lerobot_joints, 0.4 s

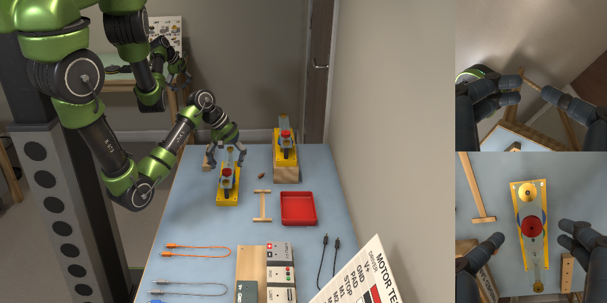R joints -56 8 113 -32 -96 -134, 374 116 133, -1 0 -100, -100 1 1, 69, tips 0 -44 145, 12 43 147, -12 42 147. L joints 95 22 94 35 -95 127, 100 759 142, 0 0 -100, 85 53 0, 22, tips 0 20 130, 12 -19 130, -12 -19 131. Torso joints 596. Base. Camera 499 -1005 851, -9 85 -51, 100 7 -5
{"right_j1.pos": -56.2, "right_j2.pos": 8.3, "right_j3.pos": 112.8, "right_j4.pos": -32.2, "right_j5.pos": -95.8, "right_j6.pos": -134.0, "right_grip.pos": 55, "right_thumb_x.pos": 0.0, "right_thumb_y.pos": -43.8, "right_thumb_z.pos": 145.2, "right_index_x.pos": 11.5, "right_index_y.pos": 42.9, "right_index_z.pos": 146.8, "right_middle_x.pos": -11.5, "right_middle_y.pos": 42.1, "right_middle_z.pos": 146.8, "left_j1.pos": 94.7, "left_j2.pos": 22.5, "left_j3.pos": 94.2, "left_j4.pos": 35.0, "left_j5.pos": -94.7, "left_j6.pos": 127.2, "left_grip.pos": 17, "left_thumb_x.pos": 0.0, "left_thumb_y.pos": 20.2, "left_thumb_z.pos": 129.6, "left_index_x.pos": 11.5, "left_index_y.pos": -18.6, "left_index_z.pos": 130.2, "left_middle_x.pos": -11.5, "left_middle_y.pos": -19.0, "left_middle_z.pos": 130.6, "t1.pos": 596.4, "forward.pos": 0.0, "left.pos": 0.0, "turn_left.pos": 0.0}

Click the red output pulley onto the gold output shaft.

{"right_j1.pos": -53.4, "right_j2.pos": 6.7, "right_j3.pos": 121.5, "right_j4.pos": -35.5, "right_j5.pos": -103.9, "right_j6.pos": -134.8, "right_grip.pos": 55, "right_thumb_x.pos": 0.0, "right_thumb_y.pos": -44.1, "right_thumb_z.pos": 145.2, "right_index_x.pos": 11.5, "right_index_y.pos": 43.3, "right_index_z.pos": 146.8, "right_middle_x.pos": -11.5, "right_middle_y.pos": 42.6, "right_middle_z.pos": 146.8, "left_j1.pos": 94.7, "left_j2.pos": 22.4, "left_j3.pos": 94.3, "left_j4.pos": 35.1, "left_j5.pos": -94.8, "left_j6.pos": 127.2, "left_grip.pos": 18, "left_thumb_x.pos": 0.0, "left_thumb_y.pos": 20.3, "left_thumb_z.pos": 129.5, "left_index_x.pos": 11.5, "left_index_y.pos": -18.7, "left_index_z.pos": 130.2, "left_middle_x.pos": -11.5, "left_middle_y.pos": -19.1, "left_middle_z.pos": 130.5, "t1.pos": 596.4, "forward.pos": 0.0, "left.pos": 0.0, "turn_left.pos": 0.0}
